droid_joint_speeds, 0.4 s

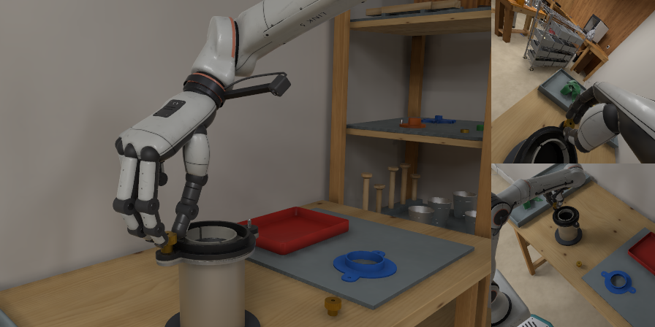R joints -9 23 88 17 85 -127, 595 227 190, 2 4 -100, -10 99 4, 18, tips 23 48 175, 34 87 177, 9 86 176, -14 60 80, -31 60 72. Torso joints 505. Base. Camera 27 574 404, 74 -64 -18, -65 -76 0

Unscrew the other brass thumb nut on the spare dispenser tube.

[-0.12, 0.55, -0.84, -0.91, 1.30, -1.37, 0.98, 0.000, -0.009, 0.003, 0.000, 0.004, 0.002, 0.000, 0.004, 0.003, 0.000, 0.000, 0.000, 0.000, 0.000, 0.000, 0.000, 0.000, 0.000, 0.000]
